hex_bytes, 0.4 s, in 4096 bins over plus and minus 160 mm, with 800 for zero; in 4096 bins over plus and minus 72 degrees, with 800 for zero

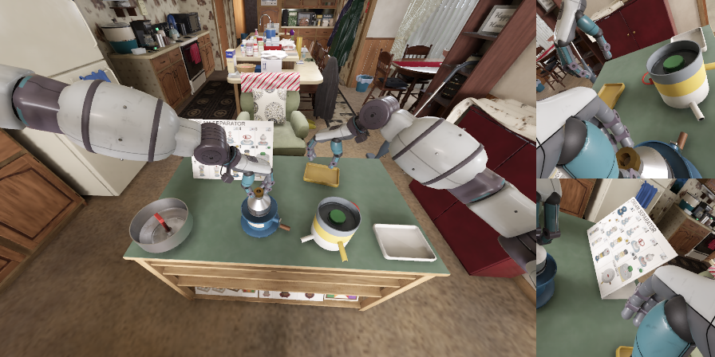R 211 446 550, -1 100 0, -77 -1 64, 62, tips 21 17 153, 29 99 154, 6 99 154. L -33 481 420, 0 100 -1, -87 0 -49, 26, tips 22 -33 153, 30 -81 155, 5 -77 154. Base. Head 0 45. Camera 1460, 0 71 71, 100 0 0

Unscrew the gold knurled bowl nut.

8008008008008008007B28008008008008008008008008008017F98048037FD643E79800800800800800800800800800800800800800800
